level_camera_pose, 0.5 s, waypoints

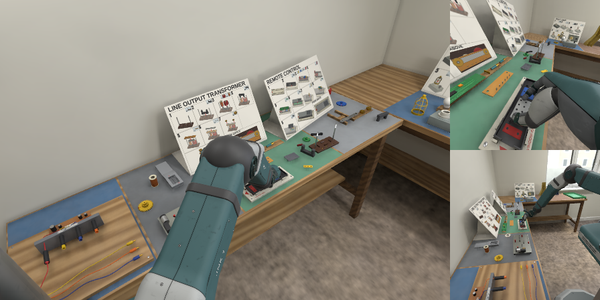R 95 745 765, -31 85 43, 83 2 56, 21, tips 16 22 124, 15 71 125, 6 43 68. Base. Camera 785, -4 61 79, 100 6 0
R524686441469585543583502556021t500500500i500500500m500500500 B500500500

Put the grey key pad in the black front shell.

R523687442469585543583502556017t500502500i500498500
